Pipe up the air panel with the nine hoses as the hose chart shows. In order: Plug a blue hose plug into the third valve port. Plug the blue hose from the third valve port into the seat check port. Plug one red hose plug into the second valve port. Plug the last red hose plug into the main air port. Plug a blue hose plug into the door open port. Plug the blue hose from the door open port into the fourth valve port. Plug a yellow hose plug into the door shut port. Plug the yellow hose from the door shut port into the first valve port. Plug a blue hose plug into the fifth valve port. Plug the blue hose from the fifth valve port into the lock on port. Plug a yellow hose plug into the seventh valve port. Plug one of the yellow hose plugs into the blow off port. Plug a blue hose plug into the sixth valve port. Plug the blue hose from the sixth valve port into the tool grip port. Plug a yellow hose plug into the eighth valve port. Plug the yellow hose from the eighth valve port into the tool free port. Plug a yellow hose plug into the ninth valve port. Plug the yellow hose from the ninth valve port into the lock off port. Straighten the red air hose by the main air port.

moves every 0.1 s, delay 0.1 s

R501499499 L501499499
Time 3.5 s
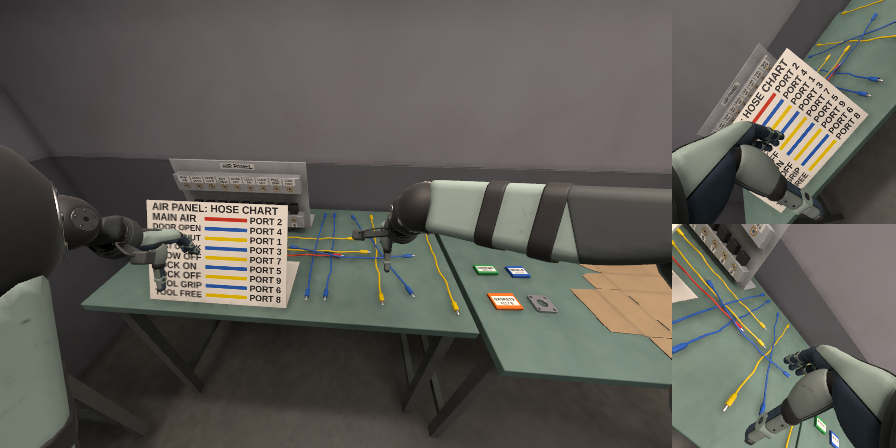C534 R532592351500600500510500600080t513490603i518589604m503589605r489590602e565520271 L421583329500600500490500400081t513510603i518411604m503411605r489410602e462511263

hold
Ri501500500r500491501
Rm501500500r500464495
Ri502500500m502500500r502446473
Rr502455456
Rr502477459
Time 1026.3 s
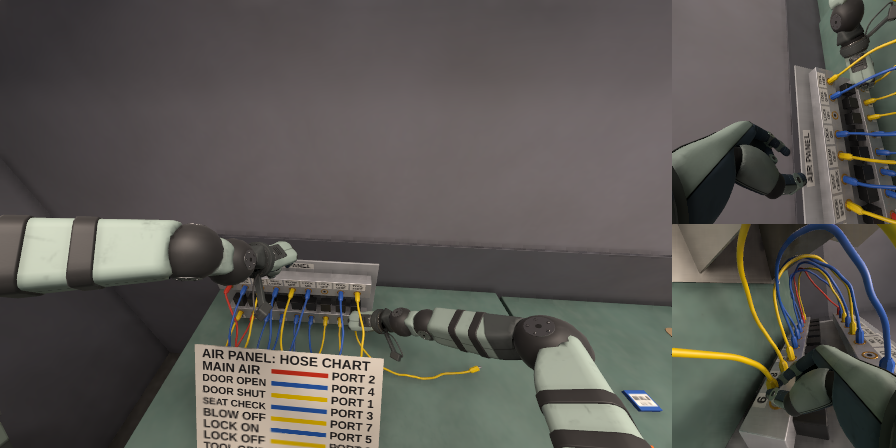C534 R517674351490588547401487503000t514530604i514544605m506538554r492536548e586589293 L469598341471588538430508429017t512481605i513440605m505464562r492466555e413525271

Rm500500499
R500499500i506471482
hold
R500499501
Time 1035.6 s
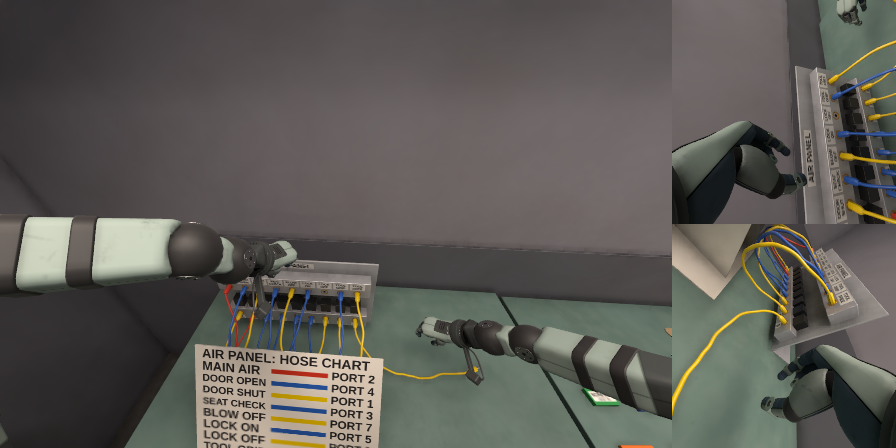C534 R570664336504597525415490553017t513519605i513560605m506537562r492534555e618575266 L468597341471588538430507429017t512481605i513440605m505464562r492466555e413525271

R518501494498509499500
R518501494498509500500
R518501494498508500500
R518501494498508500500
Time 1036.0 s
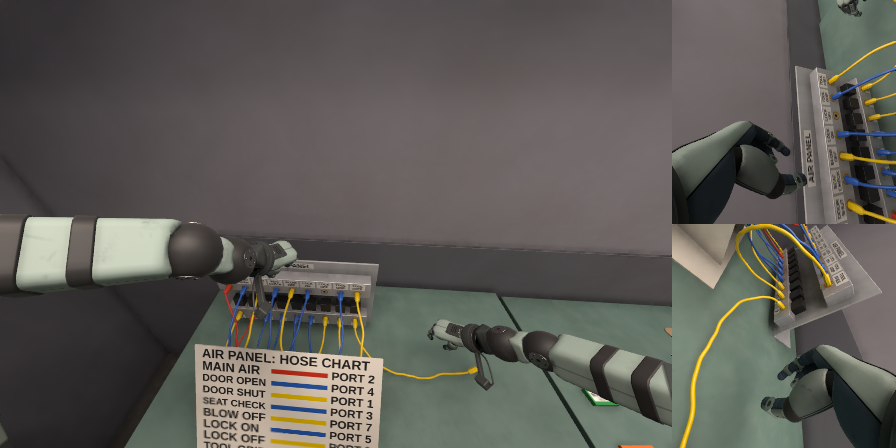C534 R579665334508598520424493564017t513519605i513560605m506537562r492534555e621575260 L468597341471588538430508429017t512481605i513440605m505464562r492466555e413525271

R517501494498509499500
R516501495499509499500
R517501494499509500500e505504490
R519502494499509500500
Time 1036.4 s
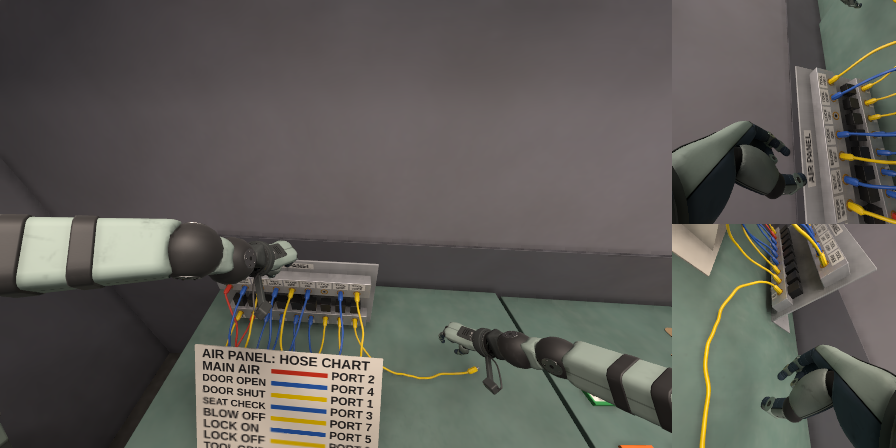C534 R585666332510598517431495572017t513519605i513560605m506537562r492534555e622575258 L468597341471588538430507429017t512481605i513440605m505464562r492466555e413525271

R520503493499509500500
R520504494499508501500
R520504494499508501500
R519504494498509500500
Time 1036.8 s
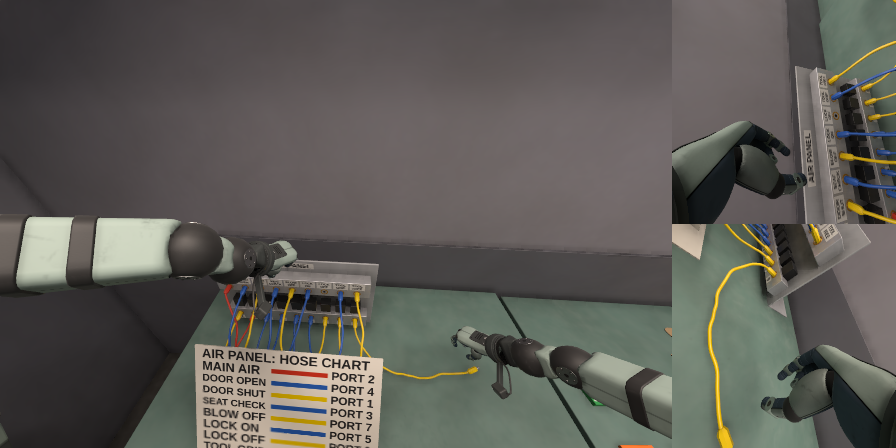C534 R594667330511598514441495581017t513519605i513560605m506537562r492534555e625576253 L468597342471588538430507429017t512481605i513440605m505464562r492466555e413525271

R518505494498509500500
R517506494499509500500
R515507494499509501500
R512507495499508501500
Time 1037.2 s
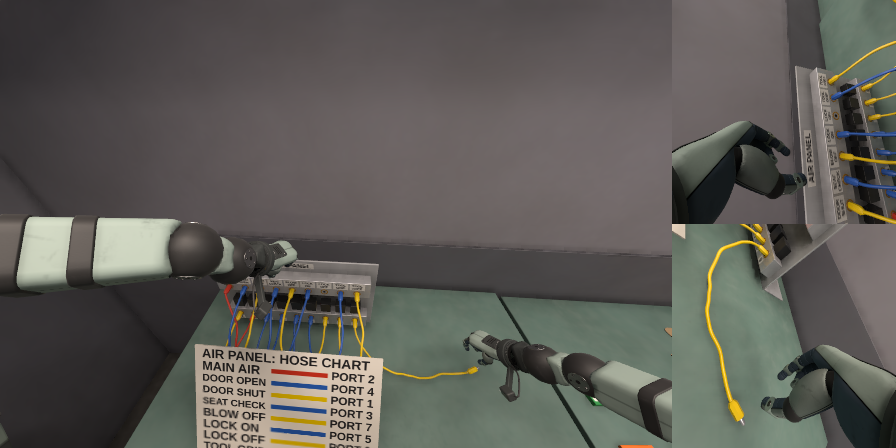C534 R602670328512599510452497588017t513519605i513560605m506537562r492534555e626577250 L468597342471588538430507429017t512481605i513440605m505464562r492466555e413525271

R508508497499508500500
R506509498499508500500
R502512499499506500500
R500516499
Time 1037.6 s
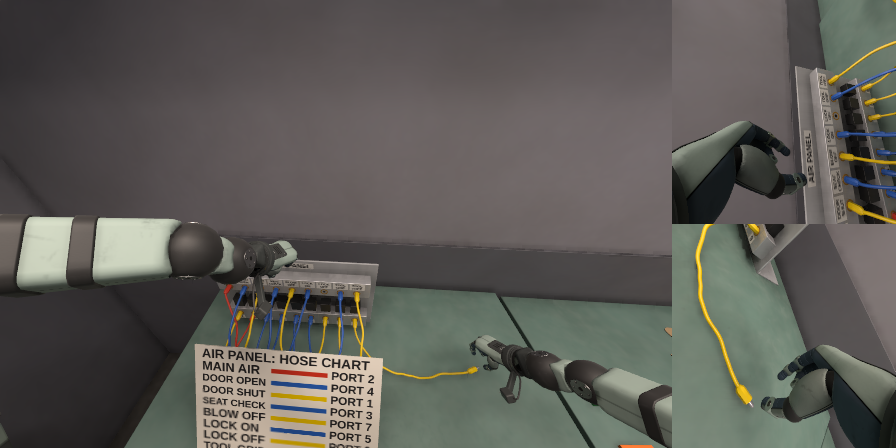C534 R606674326512599507463498593017t513519605i513560605m506537562r492534555e626579250 L468597342471588538430507429017t512481605i513440605m505464562r492466555e413525272

R499518499500501500500
R499518499
R499515499
R499510499
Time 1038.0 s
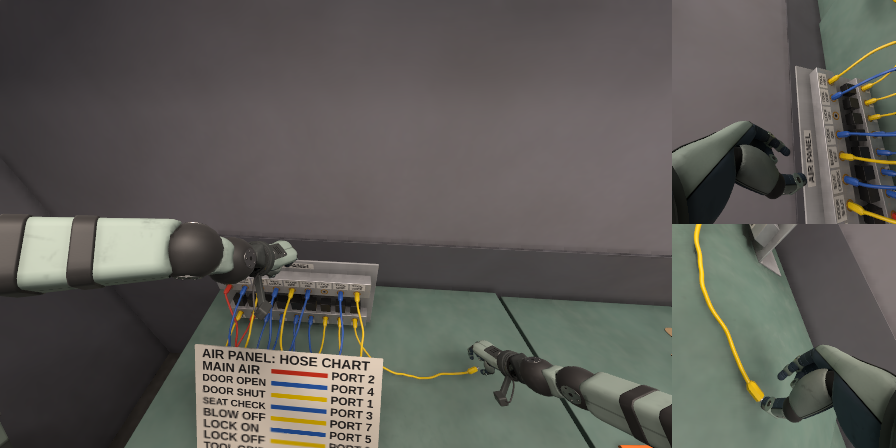C534 R607681326512599506466499594017t513519605i513560605m506537562r492534555e624582254 L468597342471588538430507429017t512481605i513440605m505464562r492466555e413525271

R499504499
hold
hold
R499499499
hold
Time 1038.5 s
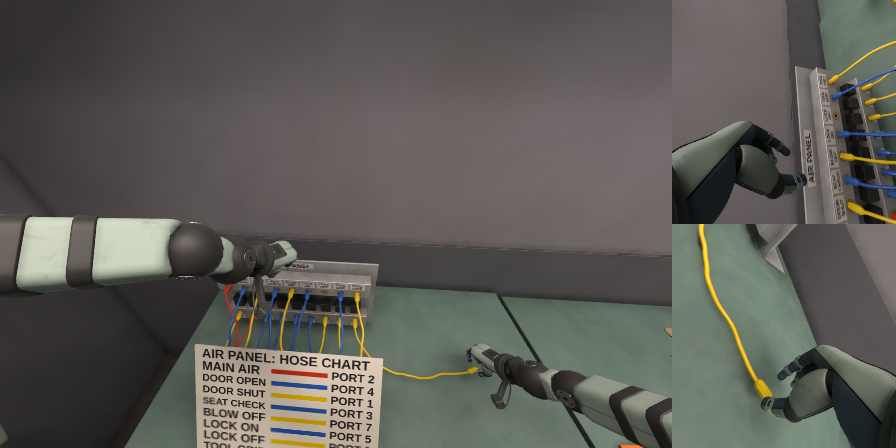C534 R607684326512599506466499594017t513519605i513560605m506537562r492534555e623583256 L468597341471588538430507429017t512481605i513440605m505464562r492466555e413525271

R499500499
R498500500
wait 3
R500500499
hold
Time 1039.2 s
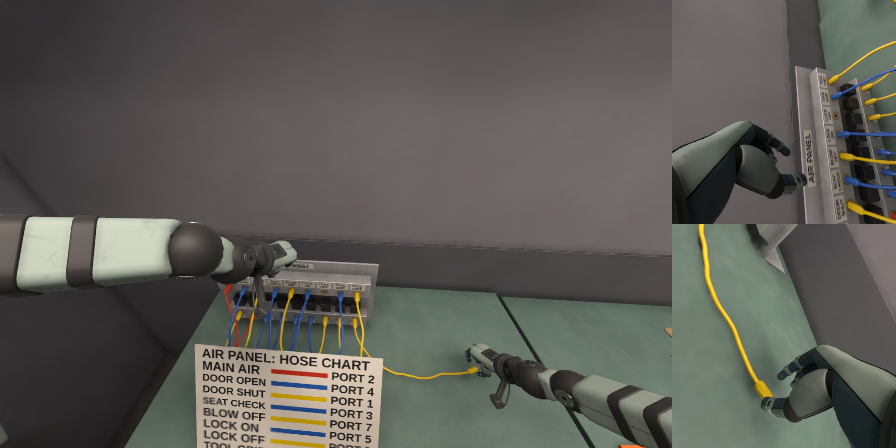C534 R606685326512599506466499594017t513519605i513560605m506537562r492534555e623584256 L468597342471588538430507429017t512481605i513440605m505464562r492466555e413525271

R500501499
R499501499
R499502499500501500500
R500503499
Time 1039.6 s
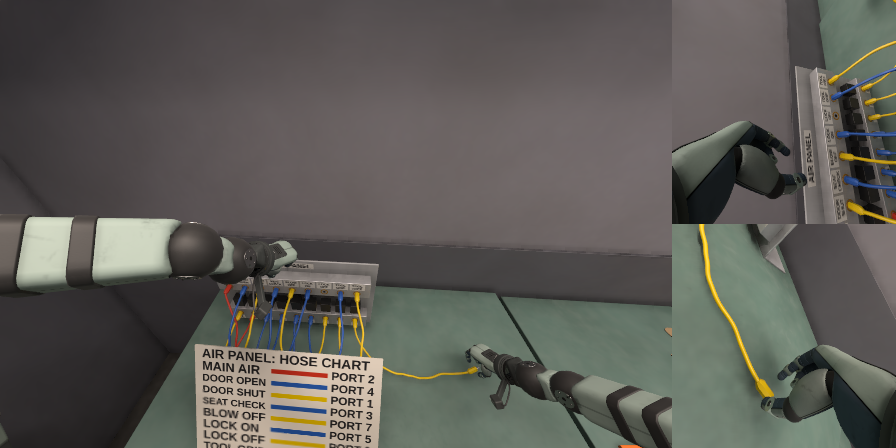C534 R606686326512599506466498594017t513519605i513560605m506537562r492534555e623584256 L468597342471588538430507429017t512481605i513440605m505464562r492466555e413525271

R500503499
R500503499e499505500
R499503499500501500500
R499504499
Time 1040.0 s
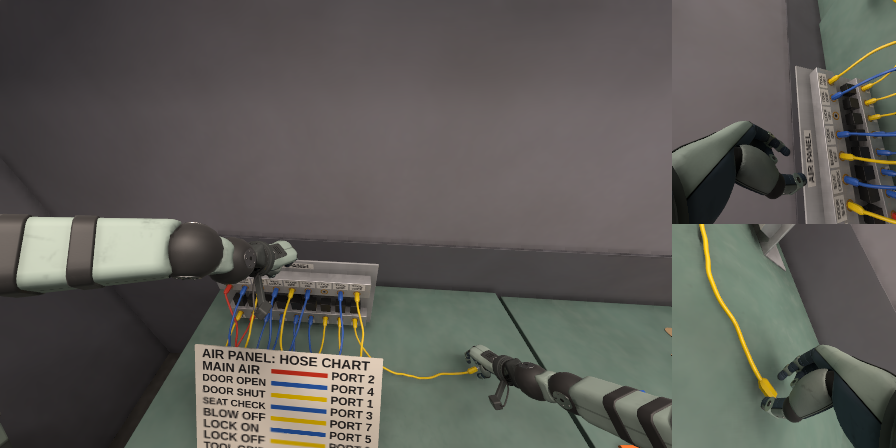C534 R607687326512599506466498594017t513519605i513560605m506537562r492534555e623585257 L468597341471588538430507429017t512481605i513440605m505464562r492466555e413525271

R499504499
R499504499
R499503499
R499502499
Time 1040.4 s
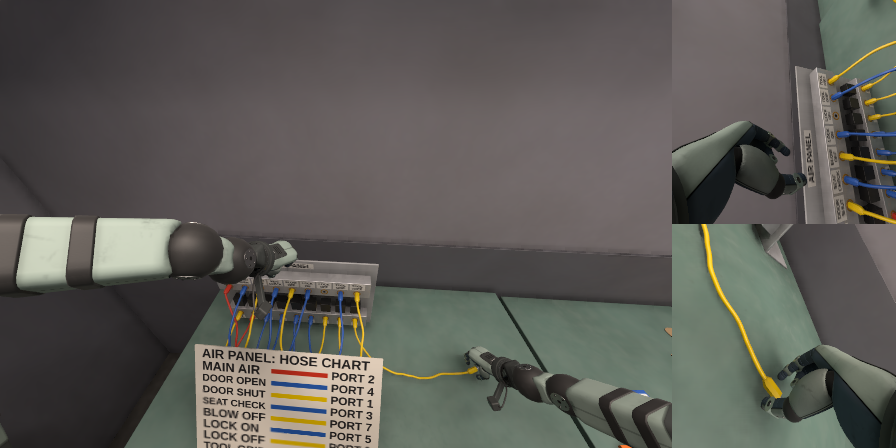C534 R607689326512599506467499594017t513519605i513560605m506537562r492534555e622587257 L468597342471588538430507429017t512481605i513440605m505464562r492466555e413525271

R500502499
hold
R499500499
hold
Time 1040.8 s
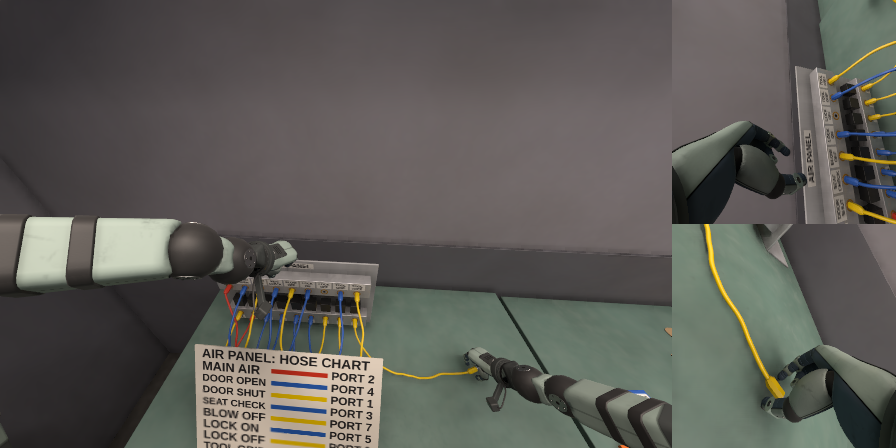C534 R607690326512599506467499594017t512519605i513560605m506537562r492534555e622587258 L468597342471588538430507429017t512481605i513440605m505464562r492466555e413525271

Rt500500499
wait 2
Rt500505500i500496500
Rt500504500i500495500
Ri500495500
Rt500504500i500494500
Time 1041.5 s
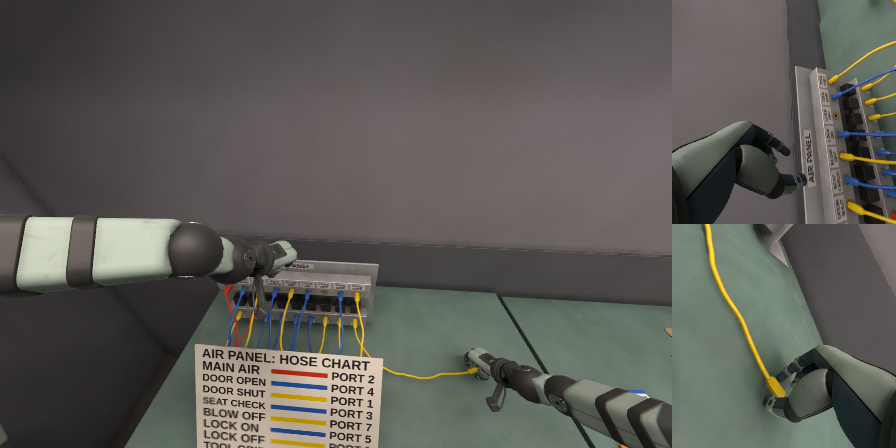C534 R607690326512599506467499594011t512522604i513556605m506537562r492534555e622587258 L468597342471588538430507429017t512481605i513440605m505464562r492466555e413525271

Ri500494500
Rt500503500i500494500
Rt500503500i501494500
Rt500504500i501493500
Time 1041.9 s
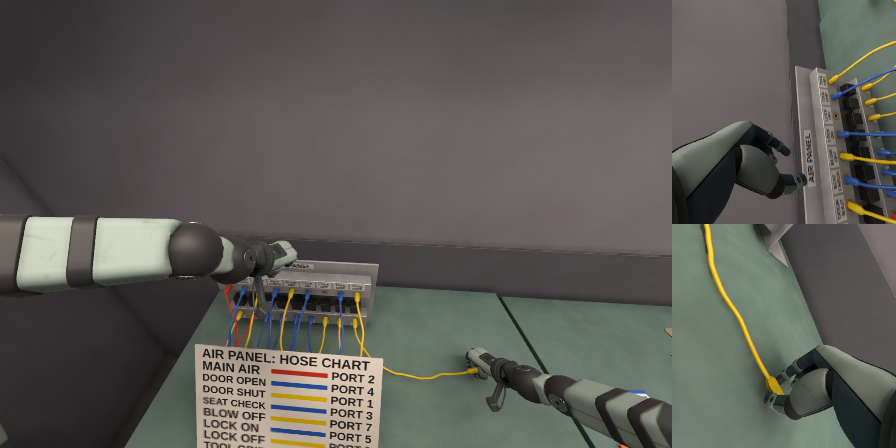C534 R607690326512599506467498594006t512525604i513551606m506537562r492534555e622587258 L468597342471588538430507429017t512481605i513440605m505464562r492466555e413525271

Ri501495499
Ri501494498
Rt501507498i502490496m500500498r500500498
Rt501511496i502488495m500500497
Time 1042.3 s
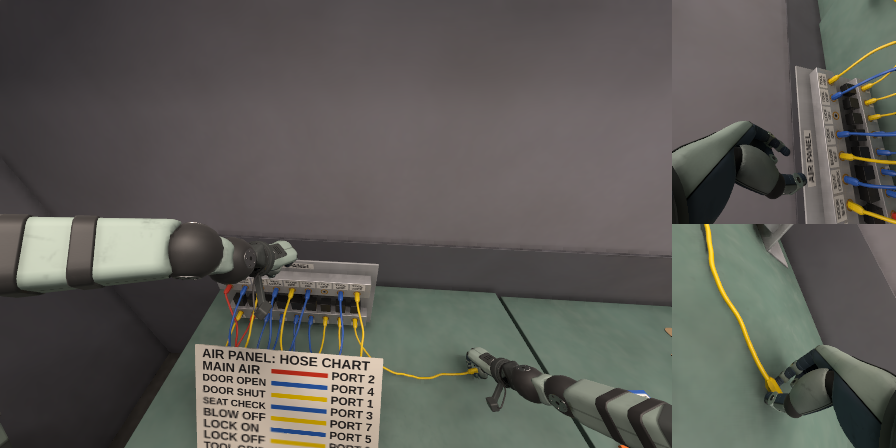C534 R607690326512599506467499594004t512525605i513548606m506537562r492534555e622587258 L468597342471588538430507429017t512481605i513440605m505464562r492466555e413525271

Ri502489496r500500497
Rt502513496i502488496m500500497
Rm500500497r500500498
Rt501512497r500500498
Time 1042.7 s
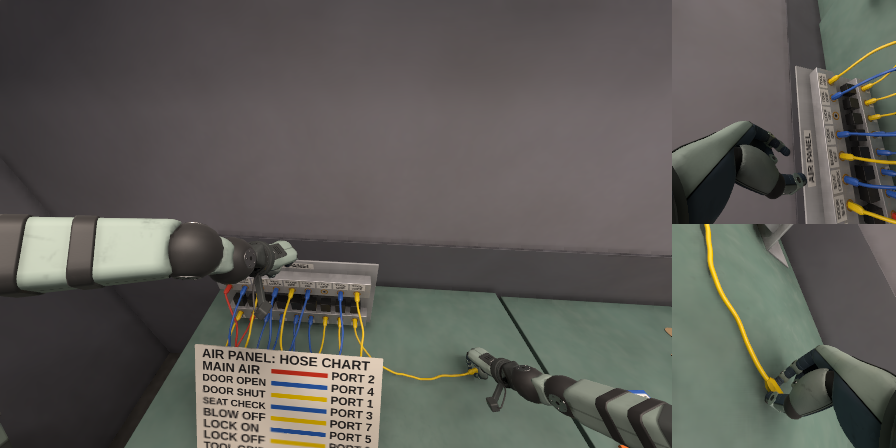C534 R607690326512599506467499595003t512526604i514547606m506537559r492534552e622587258 L468597342471588538430507429017t512481605i513440605m505464562r492466555e413525271

hold
Rm500500497r500500498
hold
Rt502512497r500500498
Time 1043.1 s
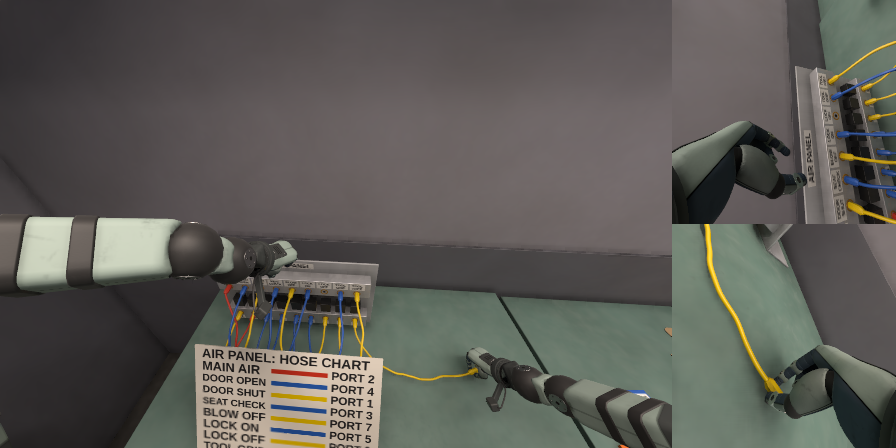C534 R607690326512599506467499595003t512526604i514547606m506537556r492534550e622587258 L468597342471588538430507429017t512481605i513440605m505464562r492466555e413525271

Rm500501498r500501498
R499498500
R498494500501499499500
R498489500502498498500
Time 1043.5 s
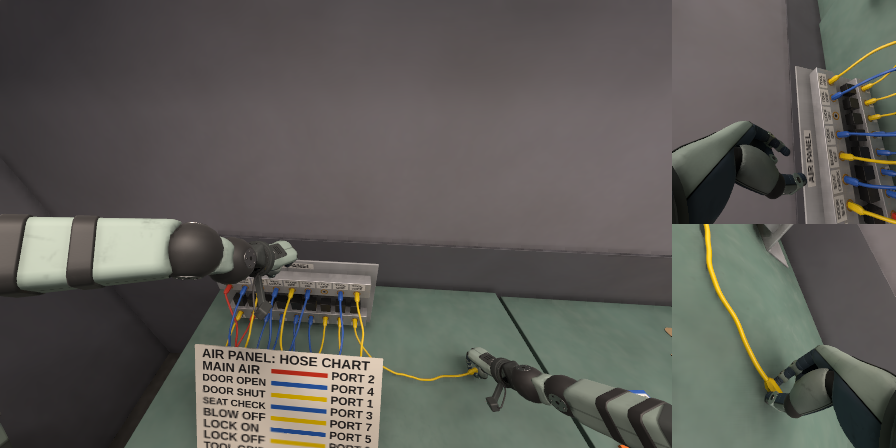C534 R607690326512599506467499594004t512526605i514547606m506538553r492535548e622587258 L468597342471588538430507429017t512481605i513440605m505464562r492466555e413525271

R497484500502498498500t503512497r499501499
R495480500502498497500
R493476501502497497500
R492475501502496496500
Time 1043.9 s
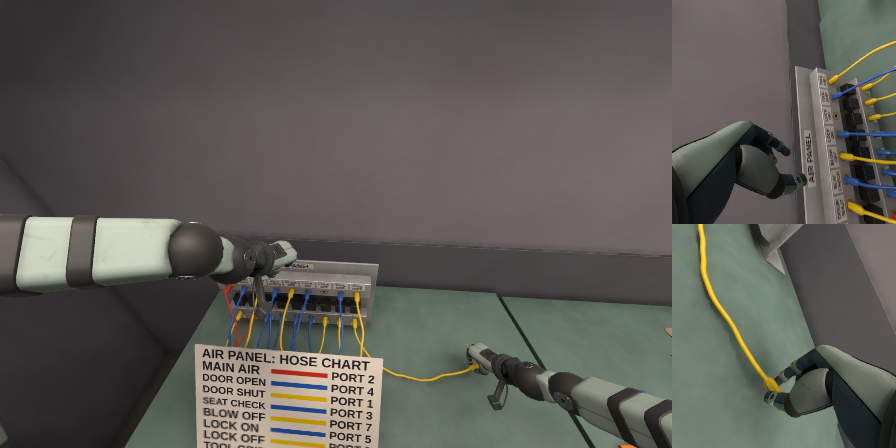C534 R605683327516598509464497593004t513526605i514547606m506538553r491536547e623584255 L468597341471588538430507429017t512481605i513440605m505464562r492466555e413525271

R490476502502495496500
R488477502503495497500
R486478503503495498500
R485479503503495497500
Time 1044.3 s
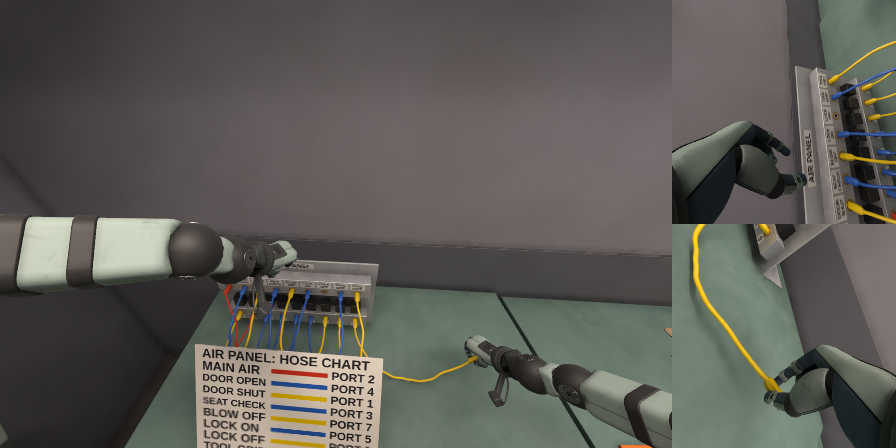C534 R601673328519597514457495590004t513526605i514547606m506538553r491536547e625579252 L468597342471588538430507429017t512481605i513440605m505464562r492466555e413525271

R483479504503495497500
R482480504502495497500
R480480505502495497500e499496503
R479481505503495497500
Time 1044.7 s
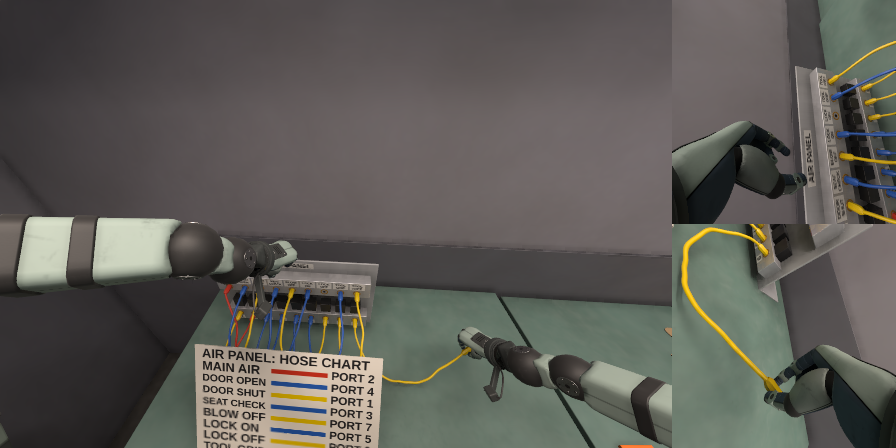C534 R593664331523595520450494586004t513526605i514547606m506538553r491536547e625576252 L468597342471588538430507429017t512481605i513440605m505464562r492466555e413525271

R478483504503495497500
R477482505503494497500
R476483505503494497500
R476483505503495498500
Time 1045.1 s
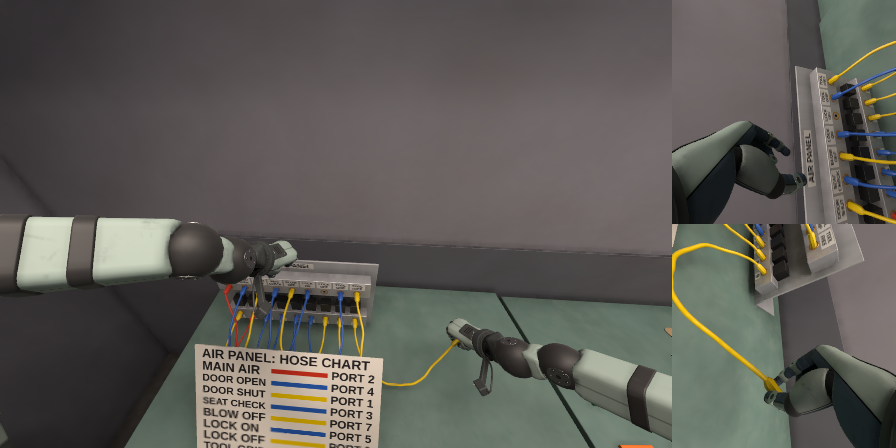C534 R584657333525593526443492582004t513526605i514547606m506538553r491536547e624574254 L468597342471588538430507429017t512481605i513440605m505464562r492466555e413525271

R476484504503495498500
R476484504502495497500
R476484504502495497500
R476483504503495497500
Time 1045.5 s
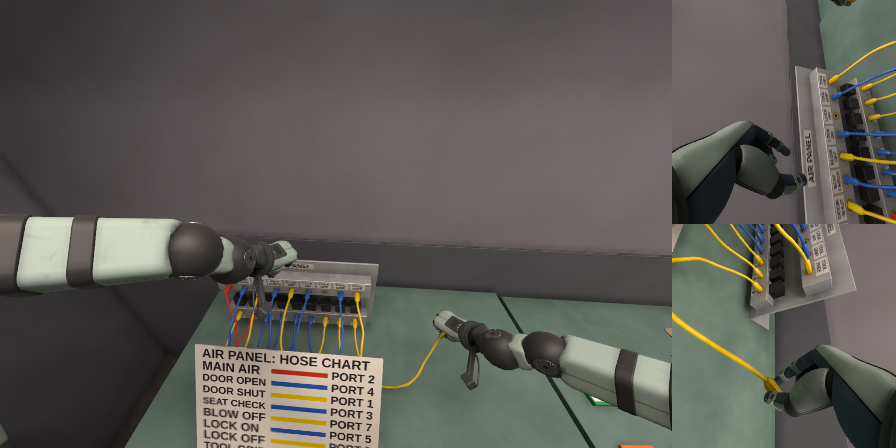C534 R576651335526592531437492578004t513526605i514547606m506538553r491536547e622571258 L468597342471588538430507429017t512481605i513440605m505464562r492466555e413525271

R477484504503494497500
R477484503502494498500
R477484503502494499500
R477484503501493500500
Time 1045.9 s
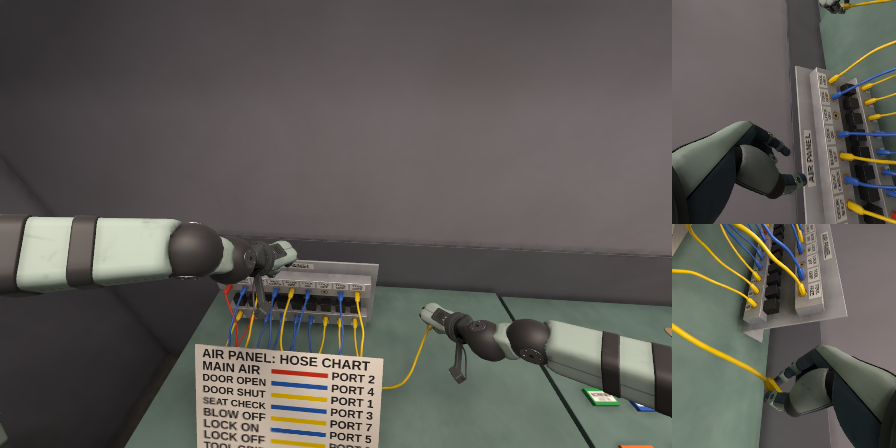C534 R565644337526589537430491571004t513526605i514547606m506538553r491536547e618566264 L469597341471588538430507429017t512481605i513440605m505464562r492466555e413525271

R478483503501492500500
R478483503501492501500
R477483503501493501500
R476483503501493500500e491493510
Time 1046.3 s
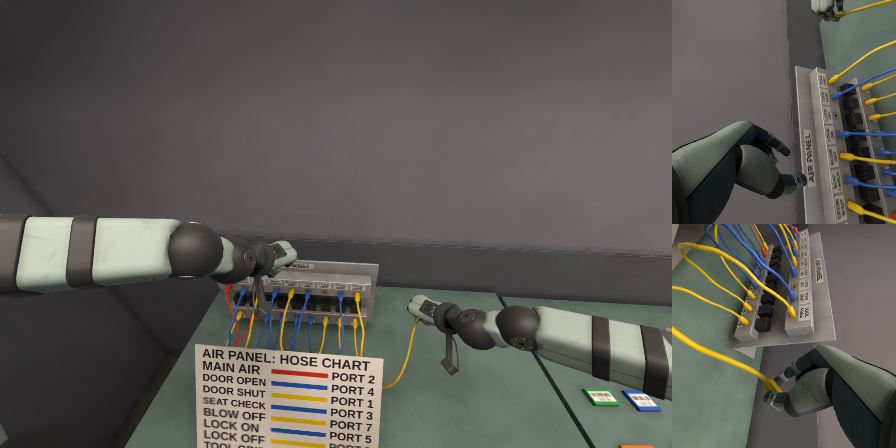C534 R555637339521589541423490563004t513526605i514547606m506538553r491536547e615561267 L469597341471588538430507429017t512481605i513440605m505464562r492466555e413525271

R476484502501492500500t503512496i501489496r500501500
R477486503501493500500
R476486504501493500500
R476488503501492500500
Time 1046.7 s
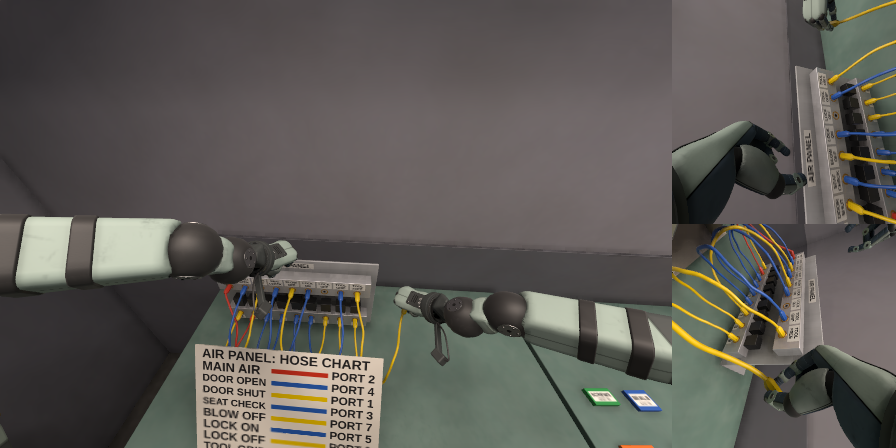C534 R546632340517588543417489555004t514526605i514547606m506538553r491536547e612559270 L469597341471588538430507429017t512481605i513440605m505464562r492466555e413525271

R476490502501492501500
R476492503501493501500
R476493503501493500500
R476495503500493500500
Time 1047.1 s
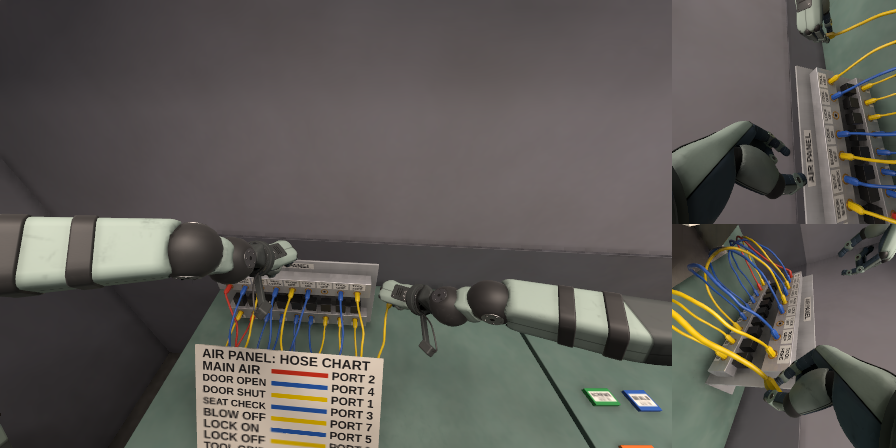C534 R536628342512588546412488545004t514526605i514547606m506538553r491537547e607556275 L469597341471588538430508429017t512481605i513440605m505464562r492466555e413525271

R475496503499493501500
R474497502498493501500
R474497502498493501500e484502514
R474498503498493501500
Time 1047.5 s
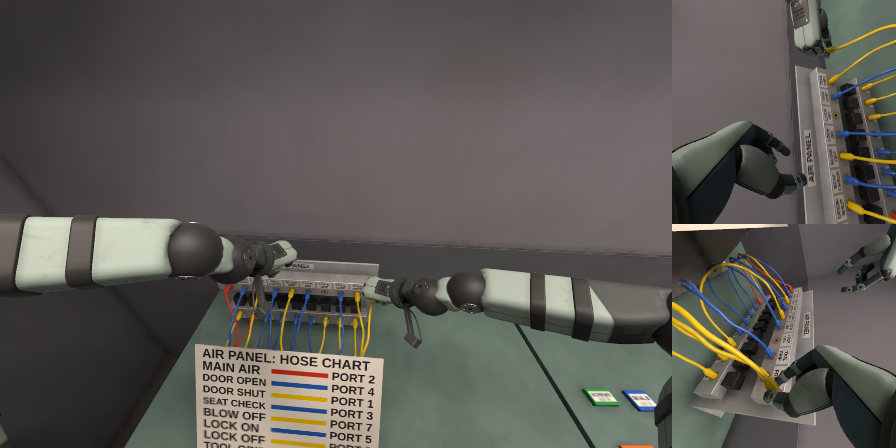C534 R524626344506589545407488535004t515526605i514547606m506538553r491537547e599555281 L469597341471588538430508429017t512481605i513440605m505464562r492466555e413525271

R473498503498493501500t500512496
R473498503498493501500
R474498503498493501500
R475499503498493501500
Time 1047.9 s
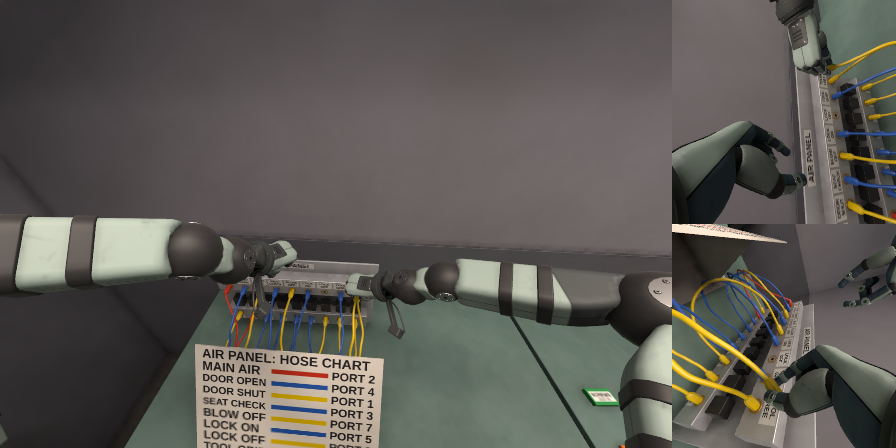C534 R512626345500591542404488525004t514526604i514547606m506538553r491537547e591555286 L469597341471588538430508429017t512481605i513440605m505464562r492466555e413525271

R475499503498493501500
R475502503497494501500
R474505503497494501500e479510513
R475509503497495501500
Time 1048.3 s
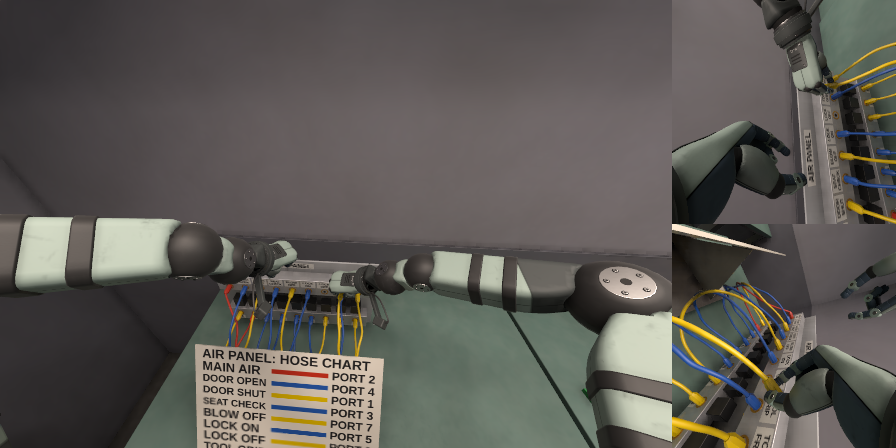C534 R501627347495592538402488517004t514526604i514547606m506538553r491537547e582557291 L469597341471588538430508429017t512481605i513440605m505464562r492466555e413525271

R477513503497495501500
R480516503497496501500
R485518502498496500500
R490518502498497500500
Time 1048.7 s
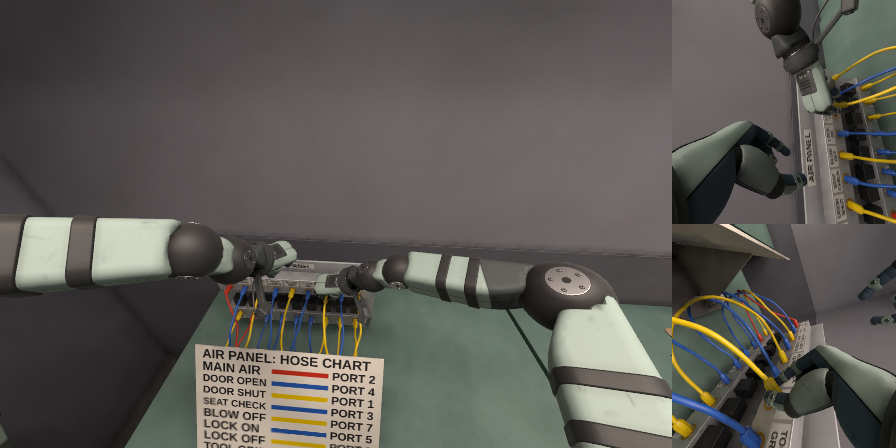C534 R493633348492594534401488512003t514526604i514547606m506538553r491537547e576560294 L469597341471588538430508429017t512481605i513440605m505464562r492466555e414525271

R493518502499497500500
R496515502
R499512501499499501500
R500507500
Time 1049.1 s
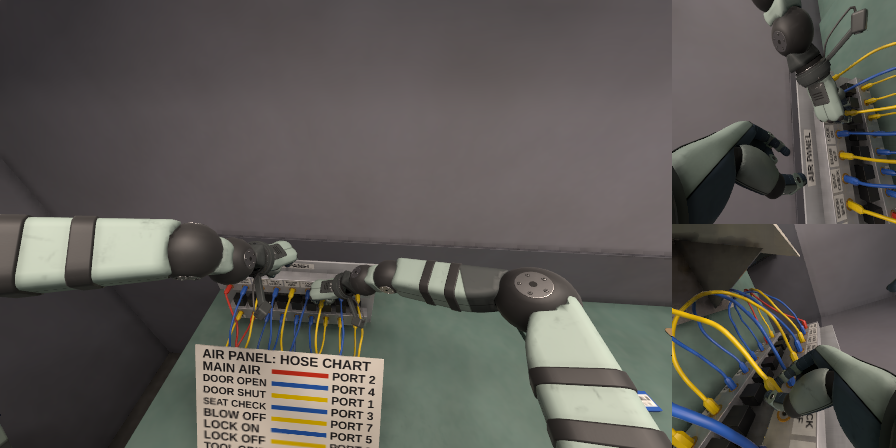C534 R490640350491594532401488508003t514526604i514548606m506538553r491537547e571566297 L469597341471588538430508429017t512481605i513440605m505464562r492466555e414525271

R500503499500499500500
hold
hold
hold
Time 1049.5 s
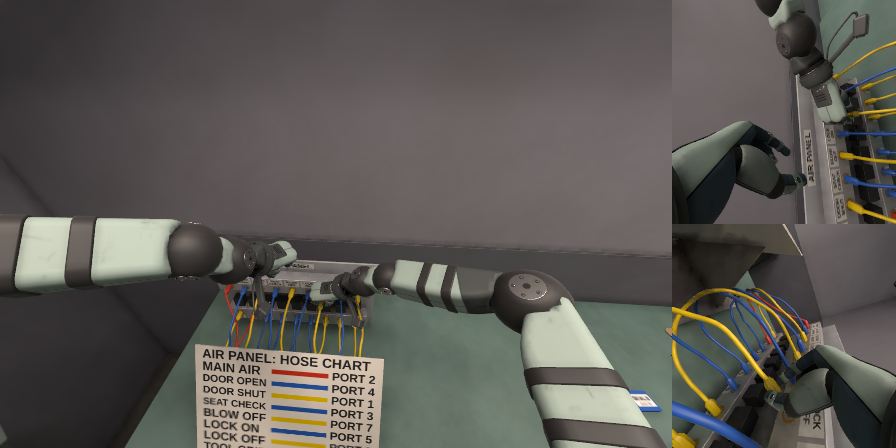C534 R490642350491594532401488507003t514526604i514548606m506538553r491537547e570567297 L469597341471588538430508429017t512481605i513440605m505464562r492466555e413525271

hold
R502499498
R503499498
hold
